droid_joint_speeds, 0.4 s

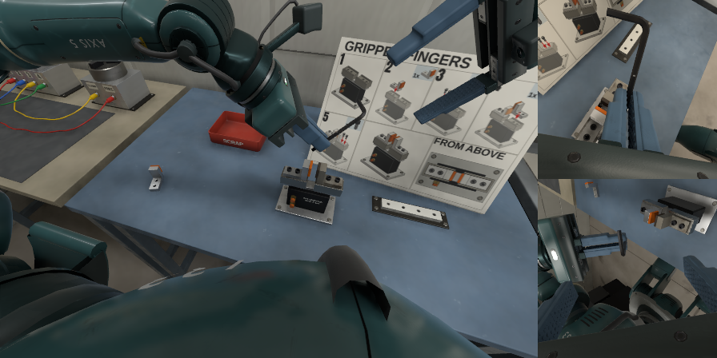R joints 97 44 -69 96 -46 85 36, 406 -76 1148, -24 68 -69, 32 -62 -72, 110. L joints 107 50 -90 130 -84 49 15, 374 24 1065, 25 -66 -71, -94 -35 0, 5. Torso joints 356. Base. Head 17 50. Camera 103 23 1279, 62 19 -76, 29 -96 0

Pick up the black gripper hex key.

[0.05, -0.08, -0.07, -0.01, -0.03, -0.03, 0.23, 0.00, 0.00, 0.00, 0.00, 0.00, 0.00, 0.00, 0.00, 1.00, 0.001, 0.000, 0.000, 0.000, 0.00, 0.00]
